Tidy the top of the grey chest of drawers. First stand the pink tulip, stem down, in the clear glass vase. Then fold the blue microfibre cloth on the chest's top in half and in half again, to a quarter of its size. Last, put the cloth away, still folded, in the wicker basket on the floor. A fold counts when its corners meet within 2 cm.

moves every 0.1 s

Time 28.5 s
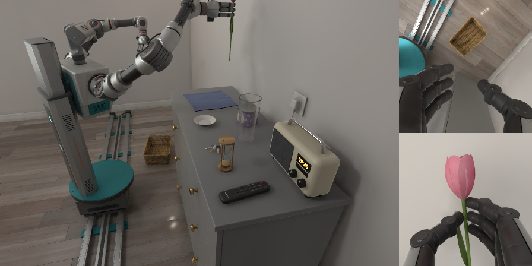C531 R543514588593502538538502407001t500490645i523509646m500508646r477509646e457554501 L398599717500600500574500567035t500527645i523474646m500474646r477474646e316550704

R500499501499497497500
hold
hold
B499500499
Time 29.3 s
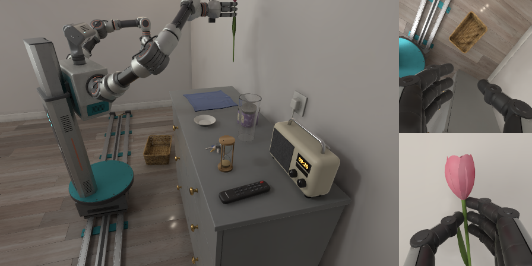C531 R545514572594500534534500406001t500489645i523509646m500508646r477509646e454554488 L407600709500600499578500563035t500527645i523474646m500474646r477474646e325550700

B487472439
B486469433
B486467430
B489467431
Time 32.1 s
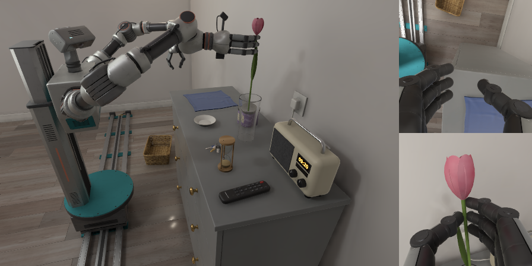C531 R551538468600507496496500400001t500489645i523508646m500508646r477509646e429558422 L463599639500600500596500528035t500527645i523474646m500474646r477474646e384550662

R516539499501500508500
R515539499501500509500
R514538499500500509500
R513535500500499507500
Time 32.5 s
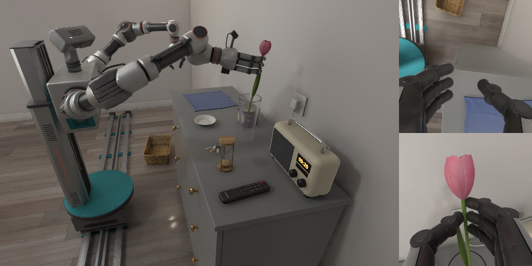C531 R557556468598519496496500400001t500489645i523508646m500508646r477509646e433562424 L463599639500600500596500528035t500527645i523474646m500474646r477474646e384550662

R508529499500500504500
R503523499500500502500
R501518500
R500513500e500501499
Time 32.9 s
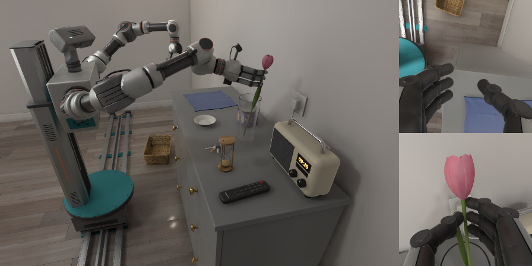C531 R560566468597523497497500400001t500489645i523508646m500508646r477509646e435565423 L463599639500600500596500528035t500527645i523474646m500474646r477474646e384550662

R500508501
hold
Rm500492496
hold
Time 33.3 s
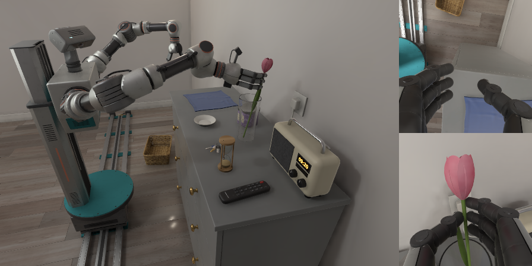C531 R560569468597523497497500400001t500489645i523508646m500508646r477509646e435565423 L463599639500600500596500528035t500527645i523474646m500474646r477474646e384550662

Rt500507497i500497499m500494497r500497499
Rt500502499i500499499m500498499r500499499
Rt500499500i500501500m500501500r500501500
Rt500499500i500501500m500501500r500501500
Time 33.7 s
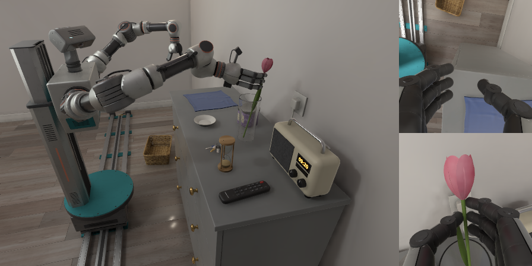C531 R560569468597523497497500400003t500488645i523509646m500509646r477509646e435565423 L463599639500600500596500528035t500527645i523474646m500474646r477474646e384550662

Rt500498500i500502500m500502500r500502500
Rt500498500i500503500m500502500r500503500
Rt500494500i500506500m500507500r500506500
Rt500489499i500512500m500512500r500511500
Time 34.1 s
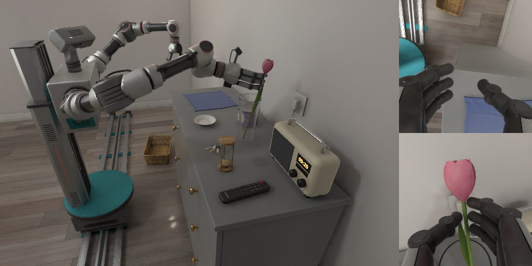C531 R560569468597523497497500400008t500485645i523512646m500512646r477512646e435565423 L463599639500600500596500528035t500527645i523474646m500474646r477474646e384550662

Rt500487499i500514500m500514500r500513500
hold
Rt500494500
hold
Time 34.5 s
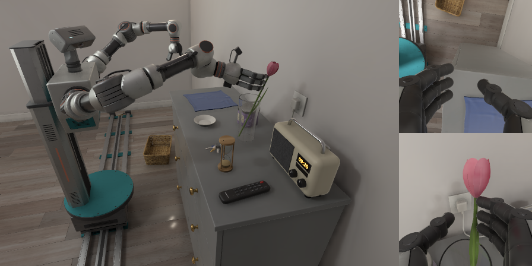C531 R560569468597523497497500400033t500474644i523525646m500525647r477524646e435565423 L463599639500600500596500528035t500527645i523474646m500474646r477474646e384550662

Rr500502500
hold
Rt500499500
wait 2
R491498500 L501500498
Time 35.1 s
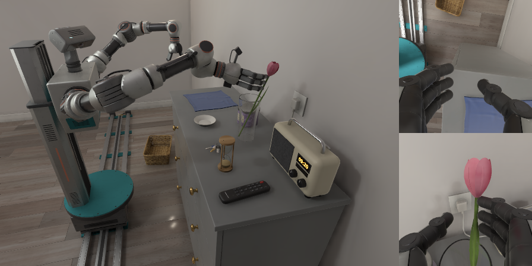C531 R559569468597523497497500400035t500473645i523526646m500526647r477526646e435565423 L463599639500600500596500528035t500527645i523474646m500474646r477474646e384550662

R480496501 L502501496
R468494501 L502501493
R459494503501501501500 L502501492
R457497511504505505500 L503502490
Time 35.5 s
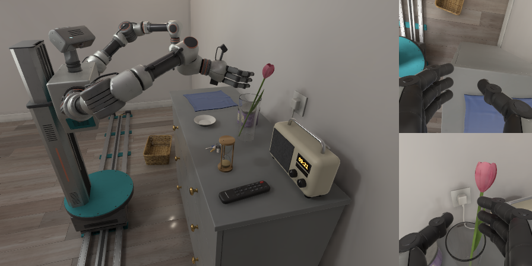C531 R544566469597524496495501400035t500472645i523526646m500526647r477526646e428566416 L464600635500600500596500528035t500527645i523474646m500474646r477474646e385550661

R460501521507509510500e495484505 L504503489
R470505529510512514500e505475520 L506504489
R480507532512514516500 L506504487
R486510532512514517500 L507504484
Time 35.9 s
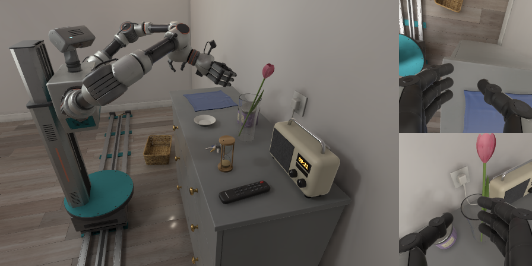C531 R532569480588544484476514404035t500472645i523526646m500526647r477526646e429558422 L467601630500600500596500528035t500527645i523474646m500474646r477474646e388550658

R488511532512515517500 L507504482500499500500
R488510532512515516500 L507504481
R488509532512514516500 L507504482
R488510531512514516500 L507504482
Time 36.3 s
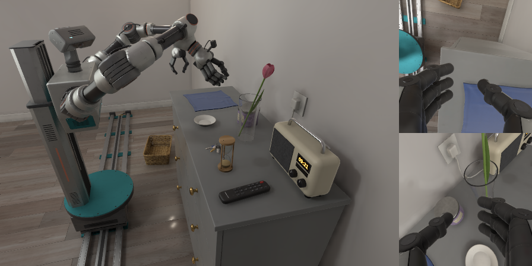C531 R526574494570567477452521415035t500472645i523526646m500526647r477526646e437551439 L470603622500600500596500529035t500527645i523474646m500474646r477474646e393550654

R488510531512514516500 L507505482
R488510531512514516500 L507506482
R489510530512515515500 L507505483
R489511530512515515500 L507506482
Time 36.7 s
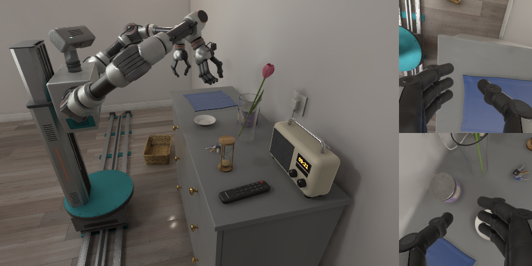C531 R520578507547586478429521433035t500472645i523526646m500526647r477526646e443550454 L473605614500600500596500529035t500527645i523474646m500474646r477474646e397551649

R489511530512514516500 L507507482500499500500
R488512530512514516500 L506508483
R487515531512514515500e510508527 L506508484
R485519534512514515500 L506509484e507501489
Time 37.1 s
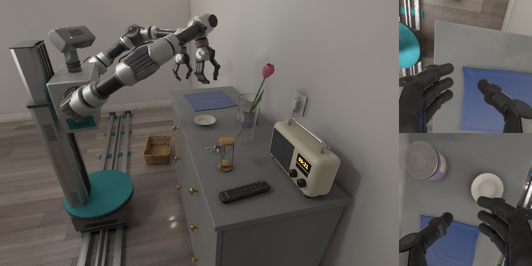C531 R513585521521597487413512453035t500472645i523526646m500526647r477526646e448553468 L476609607500600500596500530035t500527645i523474646m500474646r477474646e401553644

R484523535512513515500 L505510486
R483528534510512513500 L505511489
R482533533508510510500 L504512491
R481537531506506507500 L503510492
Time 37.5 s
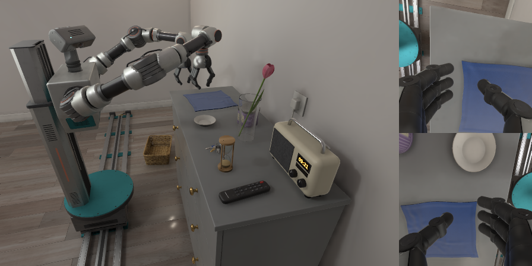C531 R505598537502600498405501470035t500472645i523526646m500526647r477526646e453560474 L478614602500600500596500529035t500527645i523474646m500474646r477474646e404554641

R481540526 L502508494
R483539522502500501500 L502507495
R485535520 L502506496
R489526514 L501505497
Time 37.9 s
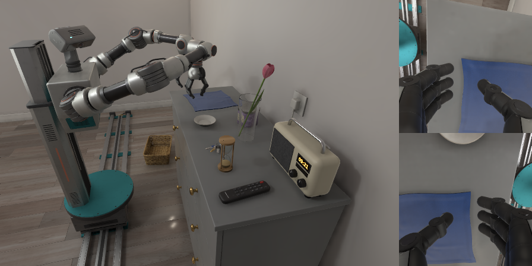C531 R497614546500600500405500470035t500472645i523526646m500526647r477526646e457567474 L479616600500600500596500530035t500527645i523474646m500474646r477474646e406556639

R493517509500500500500 L501503498
R496508504
L500500499
hold
hold
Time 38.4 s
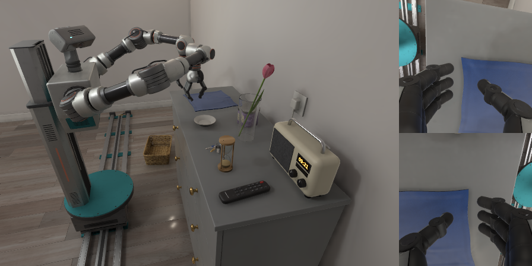C531 R496617547500600500404500471035t500472645i523526646m500526647r477526646e457569474 L479617599500600500596500529035t500527645i523474646m500474646r477474646e406556639

R503506501 L503506501
R507513501 L507512502
R510519501 L510518502
R510522502 L510522502
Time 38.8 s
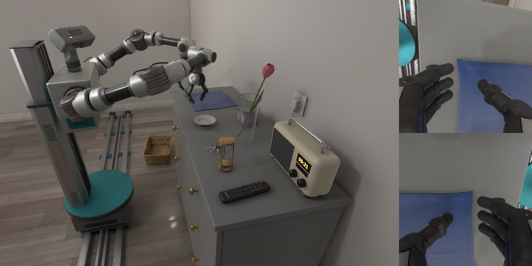C531 R498622548500600500404500471035t500472645i523526646m500526647r477526646e458572475 L482622600500600500596500529035t500527645i523474646m500474646r477474646e408559638

R507521502 L507521502
R504520500 L504519501
R502516500 L502516500
R500513500 L501513500
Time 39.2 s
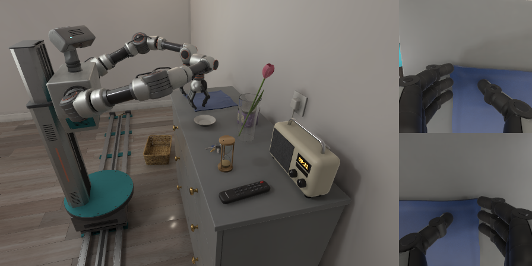C531 R500630548500600500404500470035t500472645i523526646m500526647r477526646e460576476 L484630600500600500596500529035t500527645i523474646m500474646r477474646e410564638

L500507500
R500502500
hold
hold
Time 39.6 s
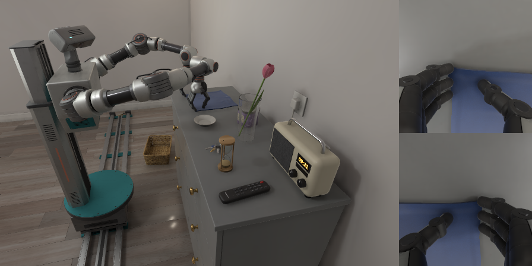C531 R500632548500600500404500471035t500472645i523526646m500526647r477526646e460577476 L484632600500600500596500529035t500527645i523474646m500474646r477474646e411565639

Rt500502500i500498500m500497500r500498500 Lt500496499i500502500m500502500r500502500
R500501500t500504500i500496500m500495500r500496500 L500502500t500494499i500505500m500505500r500505500
L500504500t500494500
R500502500t500504500i500496500m500495500r500496500 L500505500i500505500m500505500r500505500
R500502500t500504500i500496500m500495500r500496500 L500506500t500496500i500504500m500504500r500505500
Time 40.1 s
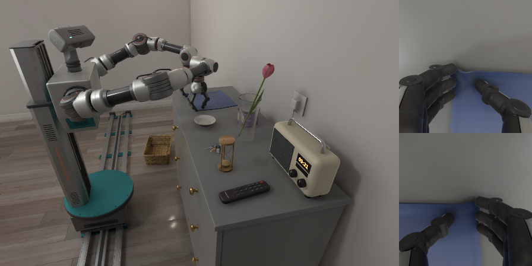C531 R500632548500600500404500470027t500476645i523522646m500521646r477523646e460577476 L484632600500600500596500530026t500523645i523479646m500479646r477479646e411565639

R500502500t500504500m500495500r500496500 L500506500500500500500t500495500i500504500m500504500
R501503500t500504500i500496500m500495500r500496500 Lt500495500i500504500m500504500r500504500
Rt500504500i500496500m500495500r500496500 L500505501t500495500i500504500m500504500r500504500
Rt500504500m500495500r500496500 Lt500495500i500504500r500504500
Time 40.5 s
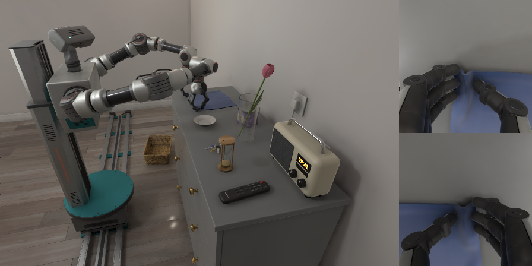C531 R500633548500600500404500471018t500480645i523518646m500515646r477518646e460577476 L484632600501600500595499530018t500519645i523483646m500483646r477483646e411565639

R501503500t500504500i500496500m500496500r500496500 Li500504500m500503500r500504500
Rt500504500m500496500r500496500 Lt500496500i500504500m500503500r500504500
Rt500504500i500496500m500496500r500496500 Lt500496501i500504501m500503501r500504501
Rt500504500i500496500m500496500r500496500 Lt500496500m500503501r500504500
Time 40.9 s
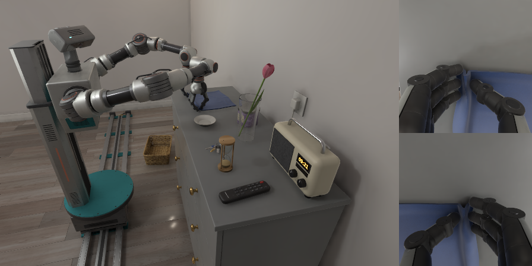C531 R500633548500600500404500470009t500484644i523514646m500511646r477514646e460577476 L484632600501600500595499530010t500515645i523488646m500487646r477488647e411565639

R501504500t500504500m500496500r500496500 Lt500496500i500504500m500503501r500505500
Rt500504500i500496500m500496500r500496500 Lt500495500i500505500m500504500r500506500
R501503500t500504500m500496500r500496500 L501505500i500505500m500505500r500505500
Rt500504500i500496500m500495500r500496500 Lt500498500i500505500m500505500r500506500
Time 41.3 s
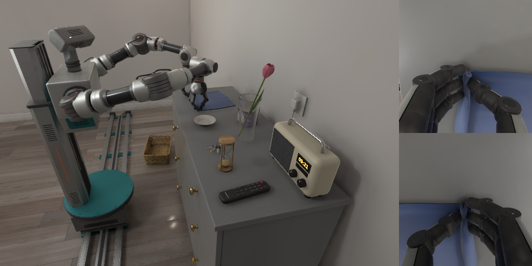C531 R500633548500600500404500470005t500486645i523510646m500508647r477510646e460577476 L484632600501600500595499530005t500512645i523492647m500489647r477493647e411565639

Rt500499500i500496500r500496500 Lt500501500i500505500m500505500r500506500
R501504500m500499500r500496501 Li500505500m500501500r500506500
Ri500496500r500495500 Lt500498499i500503500m500502499r500503499
Ri500496501r500495500 Lt500492497i500502498m500504498r500504497
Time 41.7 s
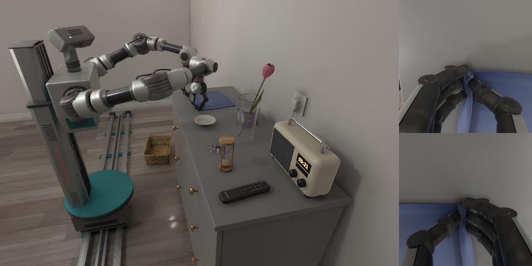C531 R500632548500600500404500470005t500485645i523506646m500507647r477506647e460577476 L484632600501600500596499530005t500513645i523497647m500491647r477497648e411565639

Rr500494500 Lt500487494i500504497m500507497r500506496
Ri500495500 Lt500483493i500506497m500509497r500508496
Rt500506498i500498498m500496498r500497498
Rt500512495i500496497m500493497r500495496 Li500503499
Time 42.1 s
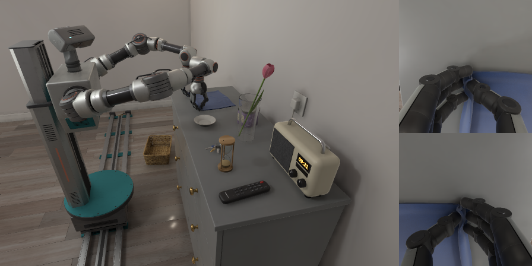C531 R500633548500600500404500470005t500485645i523502647m500507647r477502647e460577476 L484632600501600500596499530003t500511645i523502644m500490647r477500646e411565639

Rt500516493i500494496m500491496r500492495
Ri500495498
Rr500494497
hold
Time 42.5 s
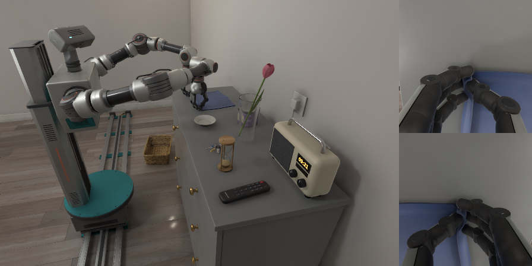C531 R500633548500600500404500470003t500487644i523497644m500508646r477500645e460577476 L484632600501600500596499530003t500510645i523502644m500490647r477500646e411565639

hold
R504496500 L503498501
R507488501500500500500 L506491502
R512479502501500499500 L510481503m500511496
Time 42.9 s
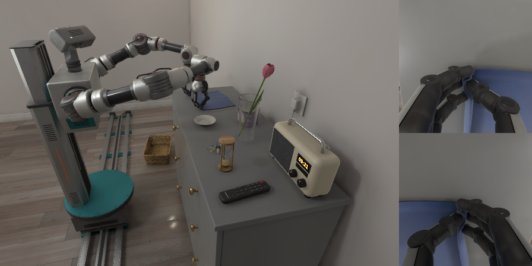C531 R502629549500600500405500470003t500487644i523496644m500508646r477500645e460576477 L486630601500600500596500529003t500509645i523502644m500489647r477500646e411565638

R516473503501500498500 L513474504501500498500
R522474505501500496500 L519474505502500496500
R526478506501500494500 L524478507502499495500
R530484506501500493500 L528485507502499494500
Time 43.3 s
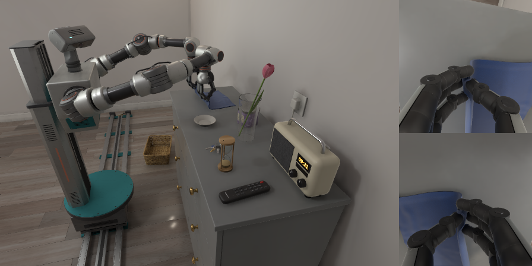C531 R512619551506600502405506470003t500487644i523496644m500508646r477500645e459573484 L495619603506600502595494530003t500510645i523502644m500489647r477500646e413564632

R532490507502501492500 L530491508503500492500
R533499507502501492500 L531500508503500491500
R533508507502500492500 L530508508503500492500
R530514506502500493500 L527515507502500493500
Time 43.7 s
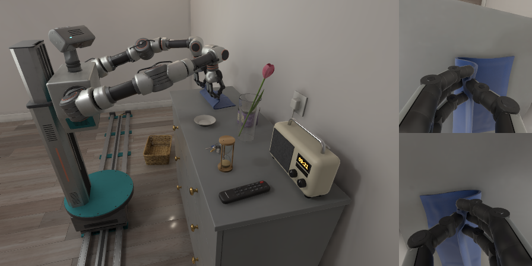C531 R526619555516599505406517470003t500487644i523496643m500508646r477500645e458575494 L508619606516599505594483529003t500509645i523502644m500489647r477500646e417570624

R526518505502500494500 L523519506502500494500
R520520504501500495500 L517521505
R515522503 L512521504501500498500
R511519501 L509519503
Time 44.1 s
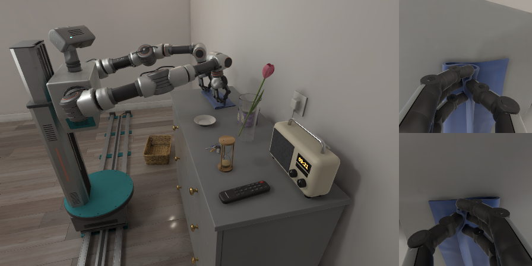C531 R534627557520598507407521471003t500487644i523496643m500508646r477500645e459581500 L515628608520598506593479529003t500510645i523502644m500489647r477500646e421578620

R507515501 L506515502
R504508500 L502509501
R502504499
hold
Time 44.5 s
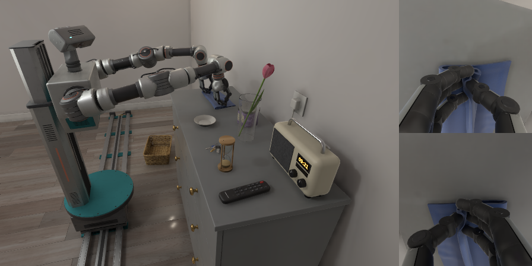C531 R535630557521598507407522471003t500487644i523496643m500508646r477500645e459583502 L516630608521598507593478529003t500510645i523502644m500489647r477500646e422581619

L501502501
hold
hold
R497493498 L497495500
